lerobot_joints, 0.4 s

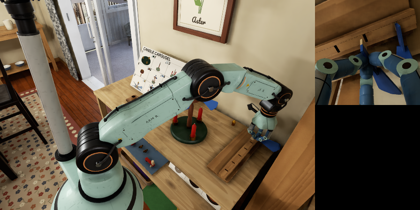R joints 25 52 58 4 61 25, 596 -281 85, 5 0 -100, 62 -78 3, 0, tips 0 -7 145, 9 5 146, -5 1 146. Torso joints 298. Base. Camera -120 -402 735, 52 59 -62, 74 -68 -2
{"j1.pos": 25.2, "j2.pos": 52.0, "j3.pos": 58.5, "j4.pos": 4.1, "j5.pos": 61.3, "j6.pos": 24.6, "grip.pos": 0, "thumb_x.pos": 0.0, "thumb_y.pos": -7.1, "thumb_z.pos": 144.9, "index_x.pos": 8.7, "index_y.pos": 5.0, "index_z.pos": 146.1, "middle_x.pos": -5.4, "middle_y.pos": 1.3, "middle_z.pos": 145.5, "t1.pos": 298.2, "forward.pos": 0.0, "left.pos": 0.0, "turn_left.pos": 0.0}

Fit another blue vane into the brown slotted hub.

{"j1.pos": 21.9, "j2.pos": 42.2, "j3.pos": 65.6, "j4.pos": 4.0, "j5.pos": 64.9, "j6.pos": -3.3, "grip.pos": 22, "thumb_x.pos": 0.0, "thumb_y.pos": 16.6, "thumb_z.pos": 128.3, "index_x.pos": -22.8, "index_y.pos": -13.6, "index_z.pos": 118.0, "middle_x.pos": 24.6, "middle_y.pos": -14.0, "middle_z.pos": 117.9, "t1.pos": 298.2, "forward.pos": 0.0, "left.pos": 0.0, "turn_left.pos": 0.0}
